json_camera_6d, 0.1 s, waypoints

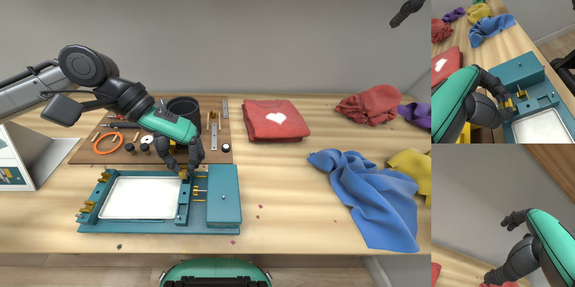R 327 -268 257, 9 18 98, 15 -97 17, 86, tips 15 -4 125, 24 97 126, 6 97 126, -10 40 66, -21 39 59. L -69 53 313, 2 82 57, -100 5 -3, 10, tips 15 -33 124, 24 -57 126, 6 -59 126, -10 -43 56, -22 -41 51. Base. Head 0 34. Camera 374, 0 -65 -76
{"right": {"position": [0.327, -0.268, 0.257], "rotation": [-0.985, -0.128, 0.112, 0.146, -0.975, 0.170], "gripper": 0.086, "thumb": [0.015, -0.004, 0.125], "index": [0.024, 0.097, 0.126], "middle": [0.006, 0.097, 0.126], "ring": [-0.010, 0.040, 0.066], "little": [-0.021, 0.039, 0.059]}, "left": {"position": [-0.069, 0.053, 0.313], "rotation": [0.056, 0.565, -0.824, -0.998, 0.050, -0.034], "gripper": 0.010, "thumb": [0.015, -0.033, 0.124], "index": [0.024, -0.057, 0.126], "middle": [0.006, -0.059, 0.126], "ring": [-0.010, -0.043, 0.056], "little": [-0.022, -0.041, 0.051]}, "base": [0.000, 0.000, 0.000], "head": [0.001, 0.600]}

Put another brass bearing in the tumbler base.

{"right": {"position": [0.326, -0.268, 0.257], "rotation": [-0.986, -0.125, 0.109, 0.143, -0.975, 0.172], "gripper": 0.087, "thumb": [0.015, -0.004, 0.125], "index": [0.024, 0.097, 0.126], "middle": [0.006, 0.097, 0.126], "ring": [-0.010, 0.040, 0.066], "little": [-0.021, 0.039, 0.059]}, "left": {"position": [-0.069, 0.055, 0.314], "rotation": [0.050, 0.582, -0.812, -0.998, 0.050, -0.026], "gripper": 0.000, "thumb": [0.017, -0.046, 0.120], "index": [0.022, -0.050, 0.124], "middle": [0.006, -0.056, 0.125], "ring": [-0.010, -0.043, 0.056], "little": [-0.021, -0.041, 0.051]}, "base": [0.000, 0.000, 0.000], "head": [0.001, 0.600]}
